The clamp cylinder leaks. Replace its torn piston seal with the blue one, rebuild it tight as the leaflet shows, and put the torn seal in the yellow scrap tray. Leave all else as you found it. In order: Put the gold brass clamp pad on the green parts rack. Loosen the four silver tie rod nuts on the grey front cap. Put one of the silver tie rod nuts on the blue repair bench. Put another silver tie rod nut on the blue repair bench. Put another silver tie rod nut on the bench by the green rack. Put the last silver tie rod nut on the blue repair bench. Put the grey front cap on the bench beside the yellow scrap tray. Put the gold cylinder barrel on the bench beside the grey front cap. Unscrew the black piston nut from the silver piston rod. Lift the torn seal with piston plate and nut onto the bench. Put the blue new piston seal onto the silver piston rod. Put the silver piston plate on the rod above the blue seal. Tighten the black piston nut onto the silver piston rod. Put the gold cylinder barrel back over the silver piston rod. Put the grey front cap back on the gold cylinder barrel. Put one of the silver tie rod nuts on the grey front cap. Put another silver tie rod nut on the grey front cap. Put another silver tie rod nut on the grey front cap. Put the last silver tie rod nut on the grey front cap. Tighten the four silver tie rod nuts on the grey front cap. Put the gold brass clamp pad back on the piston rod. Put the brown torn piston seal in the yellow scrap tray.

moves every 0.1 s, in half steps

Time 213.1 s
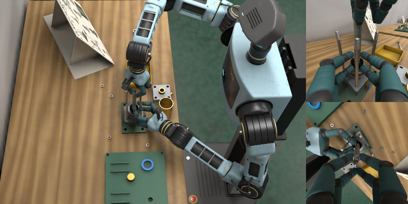C557 R499817466500600499409501543009t519487631i519512630m481505630r481495630e524764538 L501839458426517565566500575013t518515631i519485631m481485631r481515631e607841384

R480496506502356502500
R480496500502356502500 L502498500
R479496494500358500500 L500498502
R480498490500364500500 L497498505
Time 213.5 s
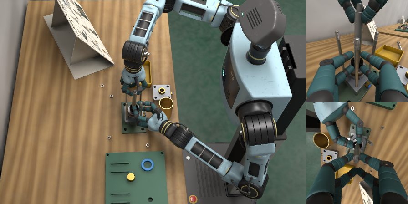C557 R495817466500600500408500460009t519487631i519512630m481505630r481495630e524765537 L501839458426517565566500575013t518515631i519485631m481485631r481515631e607841384

R486498491500404500500 L494498507
R493496494500448502500 L494498509
hold
hold
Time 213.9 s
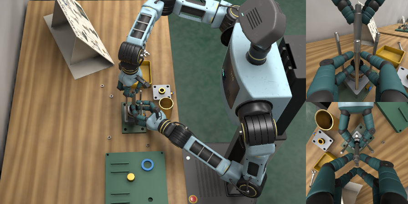C557 R493817465500600500433500426009t519487631i519512630m481505630r481495630e523766535 L500839459426517565566500575013t518515631i519485631m481484631r481516631e606841386

L499500504
hold
Lm500501501r500499501
R504496503498504500500 Lr500498501
R505496503498524500500
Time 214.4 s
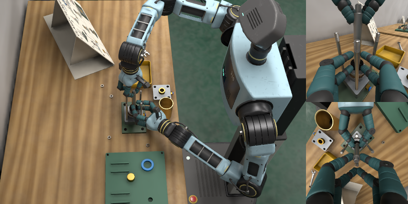C557 R493817465500600500433500426009t519487631i519512630m481505630r481495630e523766535 L500839459426518565566500575013t518515631i519485631m481484631r481516631e606841386

R507496506498550500500
R511496506500586500500 Lm500502500r500498500
R514496509500614500500e504486509
R521496508500632500500 L499500504m500503499
